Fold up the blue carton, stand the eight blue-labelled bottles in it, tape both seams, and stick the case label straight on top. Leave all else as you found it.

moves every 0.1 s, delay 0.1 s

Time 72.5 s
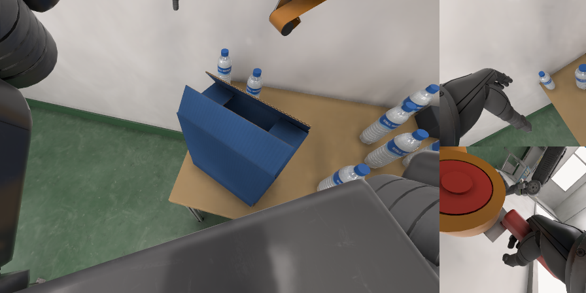C561 R544497362507513599400508506000t509516604i517532589m504524567r493521569l484527573e612534288 L475549383500600500486500401081t512510603i518410604m504410605r490410602l477413586e442522292 E483560

hold
hold
R498500497 L497499496
hold
hold
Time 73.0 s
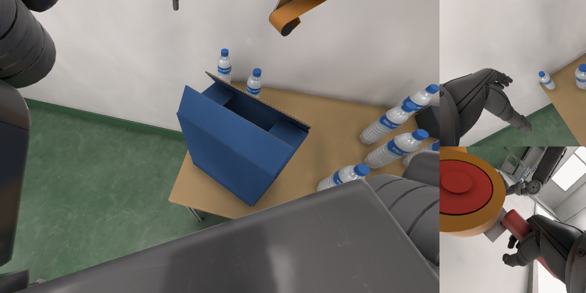C561 R544497362507513599400508506000t509516604i517532589m504524567r493521569l484527573e612534288 L475549383500600500486500401081t512510603i518410604m504410605r490410602l477413586e441522292 E483560

hold
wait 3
B499502498
B498508492
B497516484
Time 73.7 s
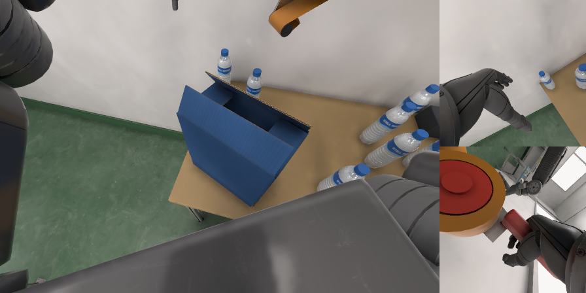C561 R544498362507513599400508506000t509516604i517532589m504524567r493521569l484527573e612534288 L474549382500600500486500401081t512510603i518410604m504410605r490410602l477413586e441521292 E483560

B495524476
B493531469
B492539461
B491546454
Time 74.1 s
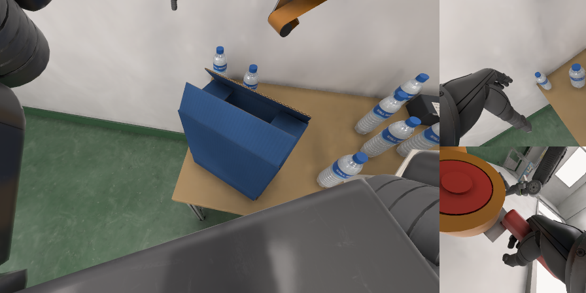C561 R543498361507513599400508506000t509516604i517532589m504524567r493521569l484527573e611534288 L474549382500600500486500401081t512510603i518410604m504410605r490410602l477413586e439521291 E483560

R499499498499500499500 L499500497 B490552448
B490557443
B489561438
R498498498 B488565434
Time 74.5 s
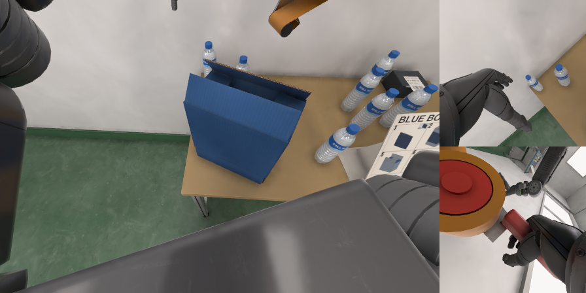C561 R543498362507513599401508506000t509516604i517532589m504524567r493521569l484527573e611534289 L474549382500600500486500401081t512510603i518410604m504410605r490410602l477413586e440521292 E483560

B488569431
B488571428
B488572427
B488572428
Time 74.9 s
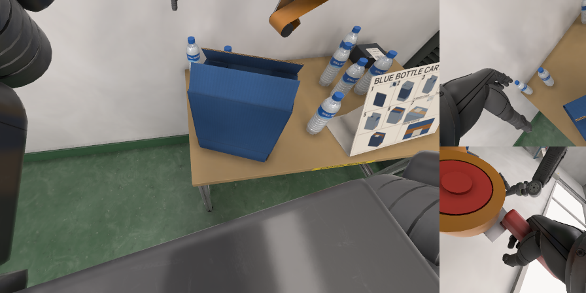C561 R543497362507513599401509506000t509516604i517532589m504524567r493521569l484527573e611534289 L474549382500600500486500401081t512510603i518410604m504410605r490410602l477413586e440521292 E483560

B488571429
B488569430
B488567432
B489564436
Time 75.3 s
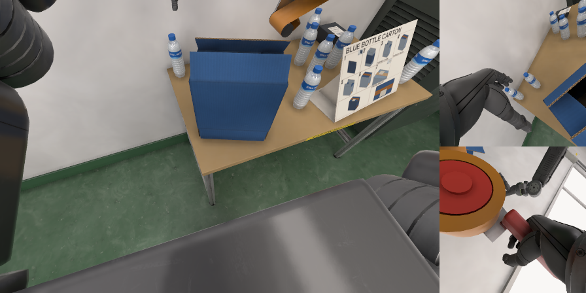C561 R544497362507513599401509506000t509516604i517532589m504524567r493521569l484527573e612534289 L474549383500600500486500401081t512510603i518410604m504410605r490410602l477413586e441522292 E483560

B489559441
B490553446
B491548452
B492542458
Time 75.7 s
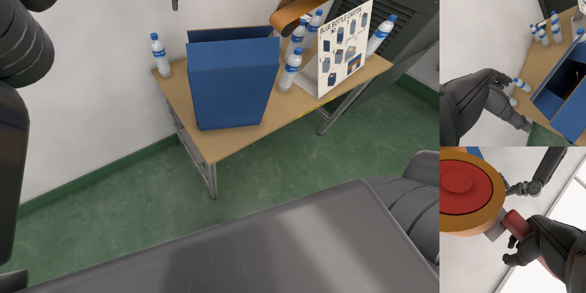C561 R544497362507513599401509506000t509516604i517532589m504524567r493521569l484527573e612534289 L475549383500600500486500401081t512510603i518410604m504410605r490410602l477413586e442522293 E483560

B493534465
B494526473
B496519481
B498511489
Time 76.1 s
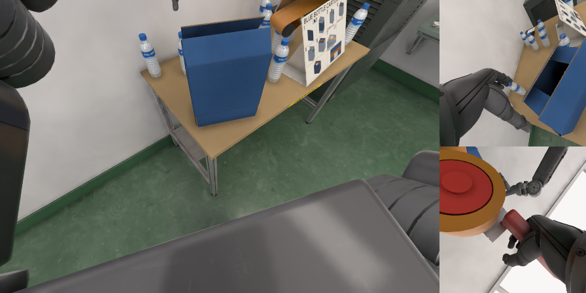C561 R544497362507513599401509506000t509516604i517532589m504524567r493521569l484527573e613534289 L475549383500600500486500401081t512510603i518410604m504410605r490410602l477413586e442522292 E483560

hold
hold
hold
hold
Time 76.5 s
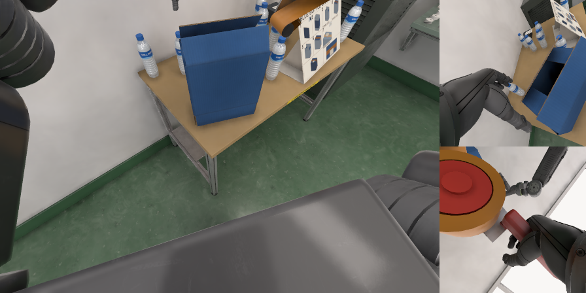C561 R544498362507514599401509506000t509516604i517532589m504524567r493521569l484527573e612534288 L475549383500600500486500401081t512510603i518410604m504410605r490410602l477413586e441522292 E483560

hold
hold
hold
hold
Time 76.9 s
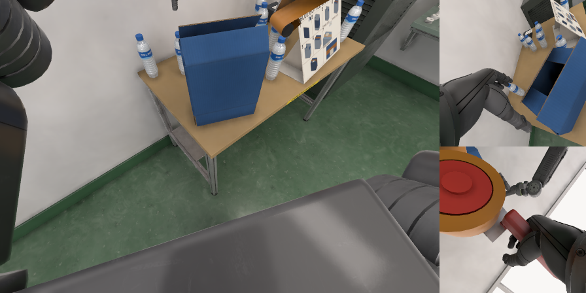C561 R544497362507513599401509506000t509516604i517532589m504524567r493521569l484527573e612534289 L474549382500600500486500401081t512510603i518410604m504410605r490410602l477413586e441521292 E483560

hold
hold
hold
hold
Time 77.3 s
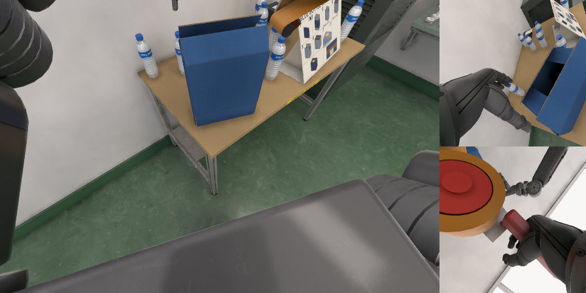C561 R544498362507513599401509506000t509516604i517532589m504524567r493521569l484527573e612534288 L475549382500600500486500401081t512510603i518410604m504410605r490410602l477413586e441521292 E483560

hold
E499498
E496481
E492452
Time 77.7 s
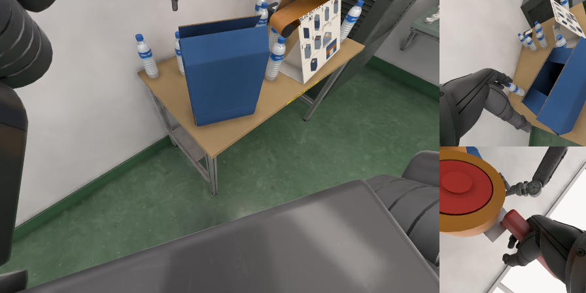C560 R543498362507513599401509506000t509516604i517532589m504524567r493521569l484527573e612534289 L474549382500600500486500401081t512510603i518410604m504410605r490410602l477413586e441522292 E483560

E486418
E482394
E481388
E484403
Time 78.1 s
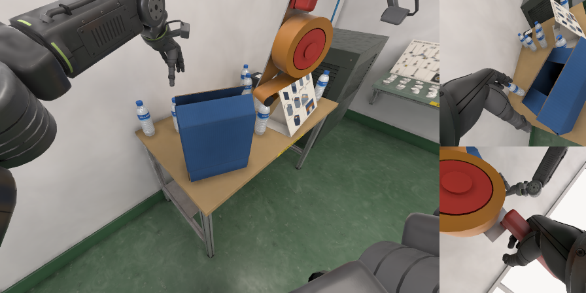C541 R536504360501513599400509500000t509516604i517532589m504524567r493521569l484527573e608541291 L466556377500600500491500400081t512510603i518410604m504410605r490410602l477413586e437528284 E480540

E489434
hold
hold
hold
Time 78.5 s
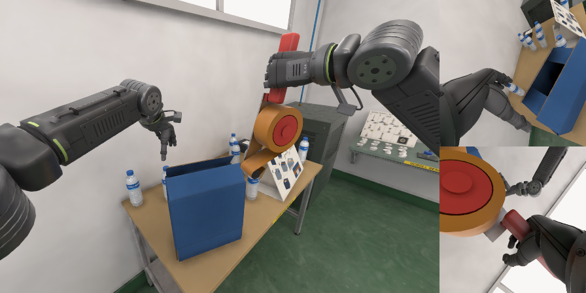C525 R530511360497513599400509495000t509516604i517532589m504524567r493521569l484527573e605547295 L459563374500600500496500400081t512510603i518410604m504410605r490410602l477413586e435535280 E477524

hold
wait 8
R503498513 L500503498
R507498529 L501507499
R512499548 L502512500
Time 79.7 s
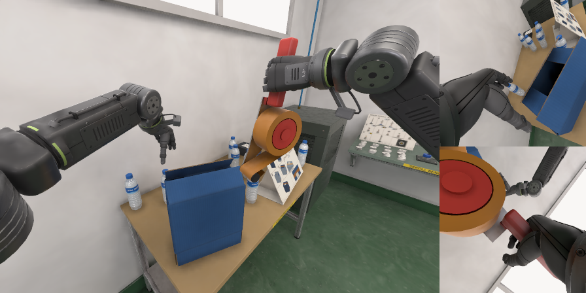C525 R530511361496513599400509495000t509516604i517532589m504524567r493521569l484527573e605547295 L459563374500600500496500400081t512510603i518410604m504410605r490410602l477413586e435535280 E477524

R515500559500501500500 L503515501500501500500e501512505
R517499566 L504516501e501513505
R517498568 L504516500
R518498569 L504516500
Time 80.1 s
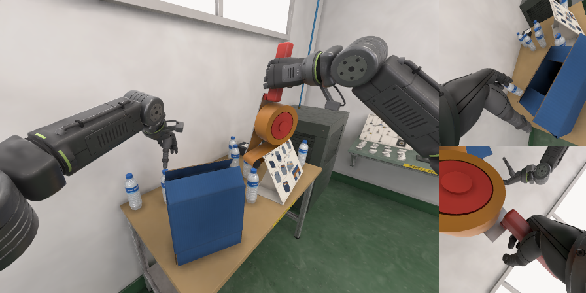C525 R534511380497514599400508495000t509516604i517532589m504524567r493521569l484527573e601546299 L460568375500600500496500400081t512510603i518410604m504410605r490410602l477413586e434538281 E477524

R518501568 L503516500
R516514563501502500500 L503515500
R514530556e478505519 L503513500501501500500e501513504
R511547543e489514513 L502510499
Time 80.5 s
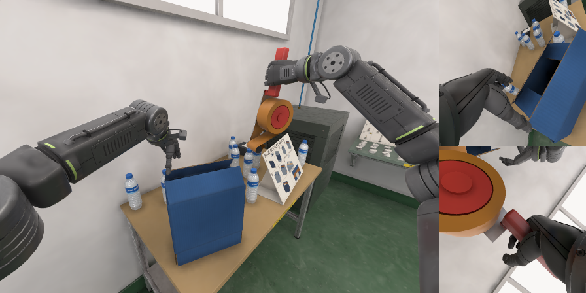C525 R540512403497514599400508495000t509516604i517532589m504524567r493521569l484527573e592544307 L461573375500600500496500400081t512510603i518410604m504410605r490410602l477413586e434540282 E477524

R509558532e498521507 L501507499
R507566521e505527502 L501505498
R505569515e507529499
R504570511e506528500 L501503497
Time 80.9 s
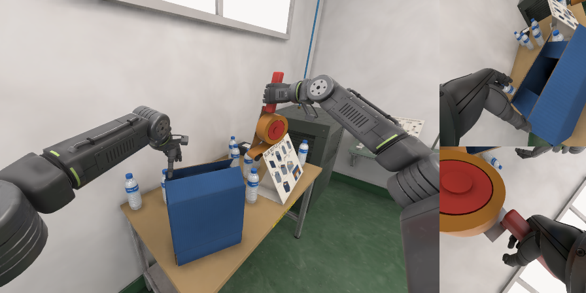C525 R544530416498513599400508497000t509516604i517532589m504524567r493521569l484527573e591550310 L462576376500600500495500400081t512510603i518410604m504410605r490410602l477413586e433543282 E477524

R503568510e503528501 L500502497
R502560509e500524502 L499502498
R501548506 L499502498
R501529503
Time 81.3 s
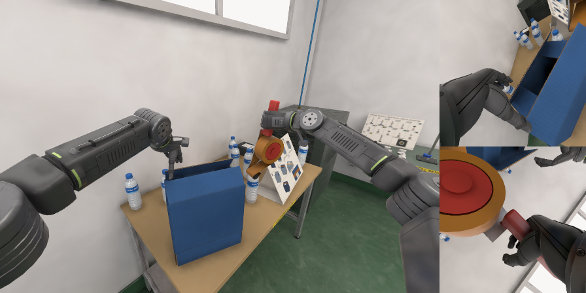C525 R545553420498513599400508497000t509516604i517532589m504524567r493521569l484527573e593559310 L462577376500600501495500400081t512510603i518410604m504410605r490410602l477413586e433544282 E477524

R500514500
hold
hold
hold
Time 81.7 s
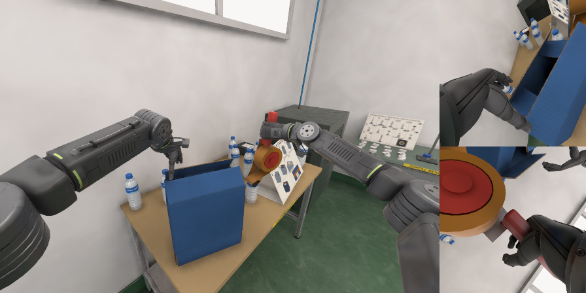C525 R545561422498513599400508497000t509516604i517532589m504524567r493521569l484527573e593562310 L462578376500600500495500400081t512510603i518410604m504410605r490410602l477413586e433544282 E477524

hold
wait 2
R499496497
hold
hold
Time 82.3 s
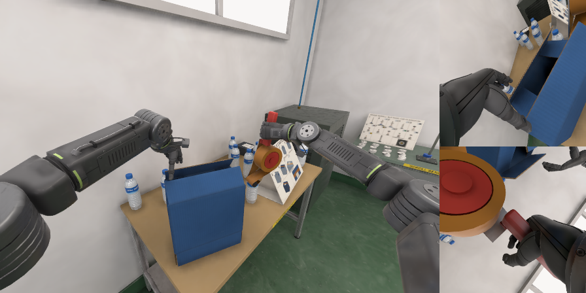C525 R545561422498513599400508497000t509516604i517532589m504524567r493521569l484527573e593562310 L462578376500600500495500400081t512510603i518410604m504410605r490410602l477413586e433544282 E477524

R500497497
hold
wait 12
L500507497t500492501i500507501m500503500r500503500l500503502
L500514497t500487501i500512501m500509500r500509500l500507504
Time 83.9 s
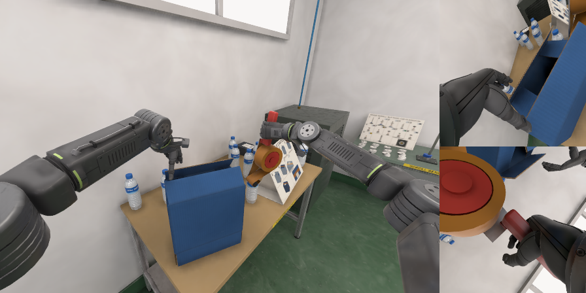C525 R546561422498513599400508497000t509516604i517532589m504524567r493521569l484527573e593562310 L462578376500600500495500400081t512510603i518411604m504410605r490410602l477413586e433544282 E477524

L500516497t500487501i500514501m500512500r500512500l500510505
L500512497t500495500i500505500m500512500r500512500l500508504
L500509497t500496500i500504500m500505500r500505500l500504502
L499508498t500498500i499501500m500499500r500503500l500502501
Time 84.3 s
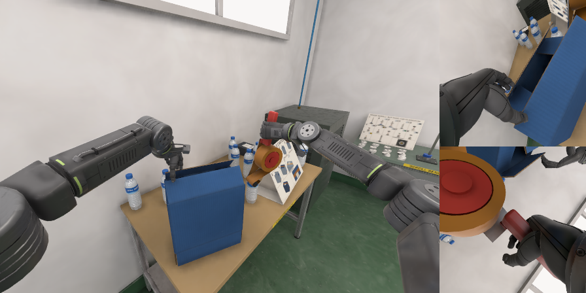C525 R546561422498513599400508497000t509516604i517532589m504524567r493521569l484527573e593562310 L463582376500600501495501400060t513497605i518424605m504424605r490424602l477424591e432546283 E477524

L499508498t500492500i499504500m500501500
L499507498t501486499i499508500m500503499
L499508497499500500500t501484499i499509500m500505500r500505500l500501500
L499508497t500505500i500499500m500501500r500501500l501500500
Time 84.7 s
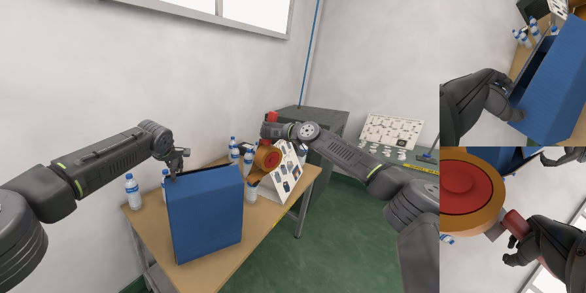C525 R546561422498513599400508497000t509516604i517532589m504524567r493521569l484527573e593562310 L462585377500600501495501400049t513488604i518429605m504426605r490426602l477424592e431547283 E477524

L499509498t500510500l500499500
L499510498t500512500i500494500m500501500r500498500e502512503
L500511498t500508500i500494500
L500512498i500493500m500502501
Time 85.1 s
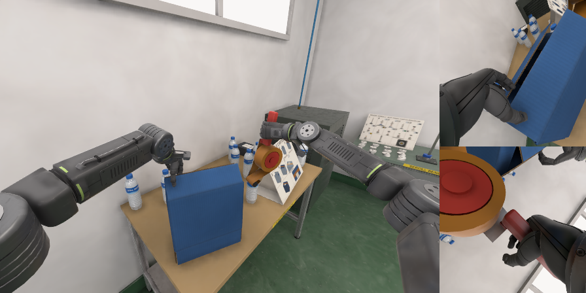C525 R546561422498513599400508497000t509516604i517532589m504524567r493521569l484527573e593562310 L462587377500600500495500400056t513497604i518431605m503425605r490426602l477424591e431548284 E477524

L500513498t500499500
L499512498t500498500i500495500m500501501
L499512498t500491500i500504499m500503500r500507500l500507500
L499513498i500505500
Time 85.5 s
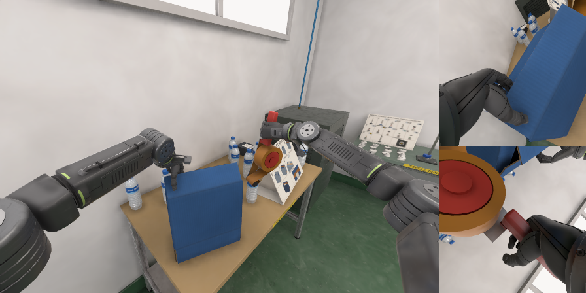C525 R546560422498513599400508497000t509516604i517532589m504524567r493521569l484527573e593562310 L463590377500600501495501400059t513499604i518429605m503424605r490426602l477424592e430551284 E477524

L499514499
L499514499
L498514499
L498514499m500500501
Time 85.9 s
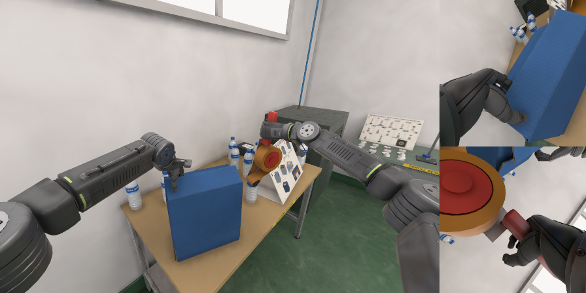C525 R545560422498513599400508497000t509516604i517532589m504524567r493521569l484527573e593562311 L463593377500600500494500400052t511496604i518434605m503427604r490433602l477431591e430552284 E477524

L498513499t502493501i500496500m500501501r500493500l500495501
Lt502495501i500495500m500500501l500493500
R498499500 Lt502497501i500494500
Li500502500m500502501r500505500l500502500
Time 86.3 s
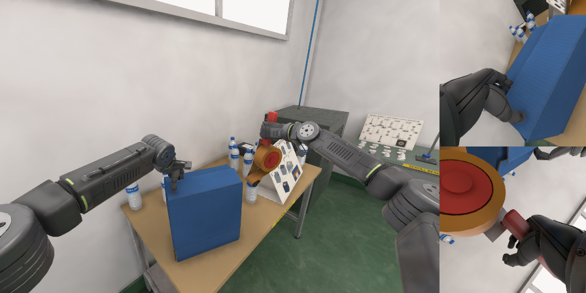C524 R545560422498513599400508497000t509516604i517532589m504524567r493521569l484527573e592562311 L462594377500600500494500400050t510493604i518434605m504428605r490427602l477425592e430553285 E477524

Li500503500r500511500l500512500
Lt502499500i500502500
hold
hold
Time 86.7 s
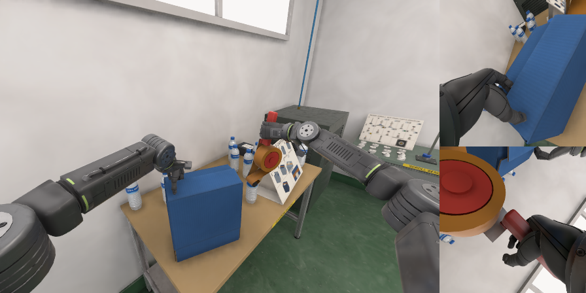C524 R545561422498513599400508497000t509516604i517532589m504524567r493521569l484527573e592562311 L462594377500600499494499400050t511495604i518436605m504430605r490437602l477436592e430553285 E477524

R491500500499502500500 Lt502498500i500491500m499497500r500491500l500495501
R480502500498504501500 Lr500489500l500488500
R471503501497505502500
R467504500497505503500 Lt502498501i500502500m500502501r500508500l500501500
